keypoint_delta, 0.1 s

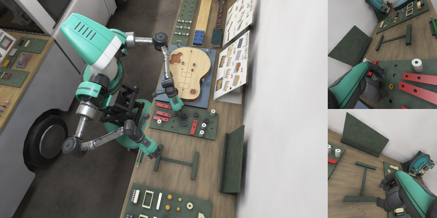R -143 1096 287, 0 100 1, 79 1 -61, 28, tips 15 25 124, 21 68 125, 4 69 125, -12 69 122, -27 71 109. L -24 1236 567, 0 100 0, -46 0 89, 29, tips 15 -25 124, 24 -69 126, 6 -69 125, -10 -40 66, -22 -39 60. Base. Camera 1303, -7 90 43, 100 8 0

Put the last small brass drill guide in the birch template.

R500500500497500503504500497t500500501i499500500m500500500r500501500l500501500 L500517501499500501500500501t500500500i500499500m500499500r500500500l500500500 B500500500
